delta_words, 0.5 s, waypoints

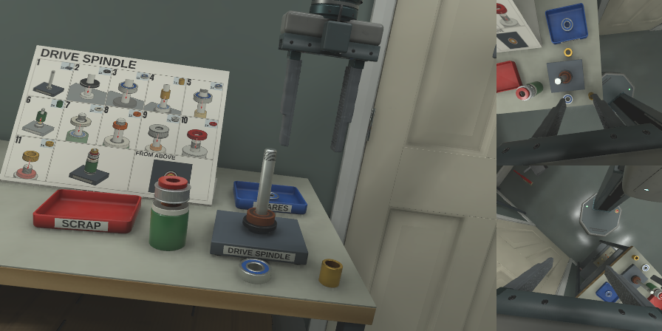R 472 -71 709, 0 100 0, -81 0 -59, 128. L 105 97 550, 0 100 0, 100 0 5, 66. Base. Camera 1173, 3 26 97, 99 -13 0

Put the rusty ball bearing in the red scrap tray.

R right 0 L left 51 down 65 away 51 tipaway 0 B500500500
